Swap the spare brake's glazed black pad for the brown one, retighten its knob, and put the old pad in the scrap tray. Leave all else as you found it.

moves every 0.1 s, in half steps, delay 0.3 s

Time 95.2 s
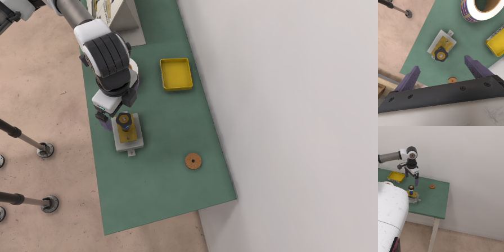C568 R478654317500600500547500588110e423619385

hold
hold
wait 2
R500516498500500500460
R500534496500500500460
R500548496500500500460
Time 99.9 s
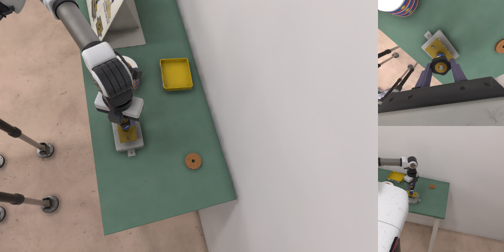C568 R478671317500600500598500480044e419612386

R502496500500500500511
hold
hold
hold
hold
R500500500500508500500
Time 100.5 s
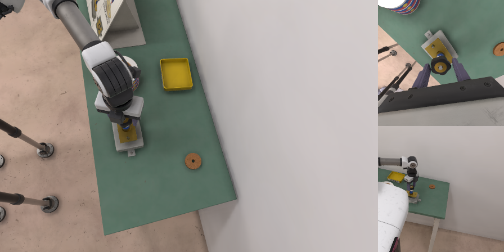C568 R479670317500600500599500483056e419611385

R500500500500548500500
R500500500500590500500
R500502500500610498500
R500500500500614498500e508540508
R498500500500614500500
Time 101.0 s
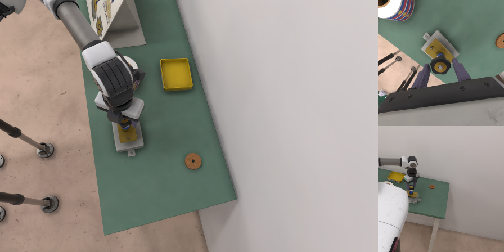C568 R479670317500600500592500461055e419613386

R500500500500614500500
R500502502500614500500
R500502500500614500500
R500500500500614498500
R500500500500614498500e502508500
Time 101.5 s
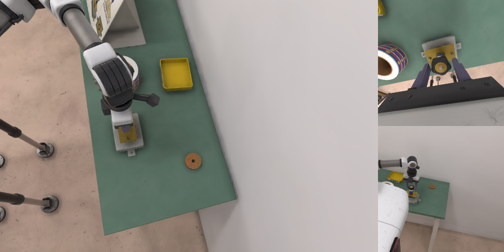C568 R479670317500600500513500401055e422622387

R498500500500614500500e500498500
R500500500500614500500
R500502498500614500500e502506500
R500502498500614498500e496488500
R500500500500616498500
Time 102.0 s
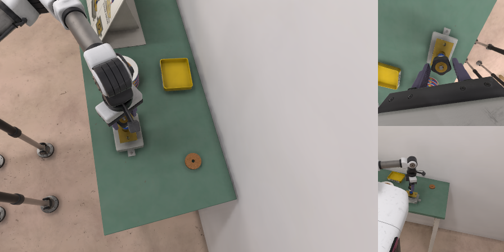C568 R478670317500600500421500439055e423626387

R500498500500616500500
R500500500500614500500e502506500
R500500500500614500500e498486498
R498500500500614500500
R500500500500614498500e502510500
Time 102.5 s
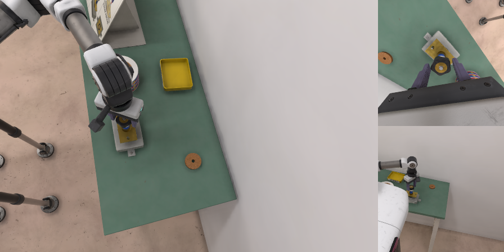C568 R478671317500600499408500539055e423627387

R502502500500614498500e498494500
R500500500502614500500
R498500500500614500500
R500502500500606500500
R500500502500568498500
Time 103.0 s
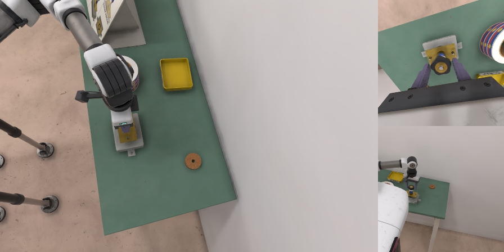C568 R478671317500600500487500599055e423626387

R500500500500526500500
R500500500
R500500500500500500477
R500500500
hold
